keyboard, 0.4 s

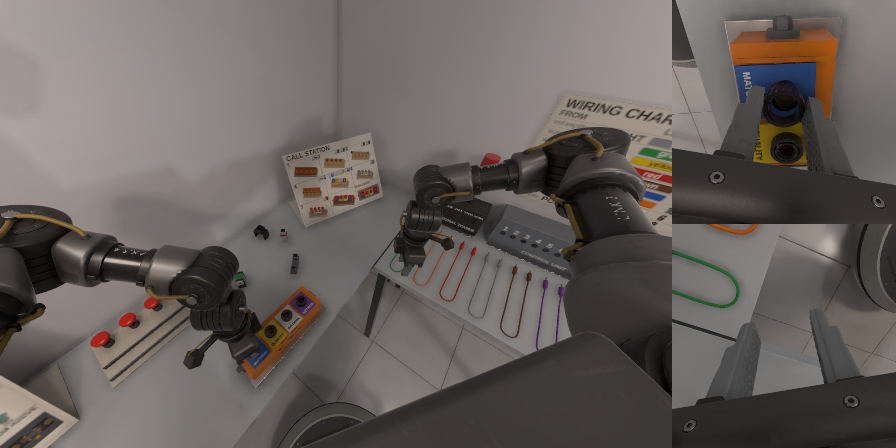R 206 584 401, 0 100 1, -5 0 -100, 40. L -211 615 185, 0 100 0, -57 0 82, 31. Base. Camera 1455, 0 71 70, 100 0 0

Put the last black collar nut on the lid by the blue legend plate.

L> a1 f2 x31
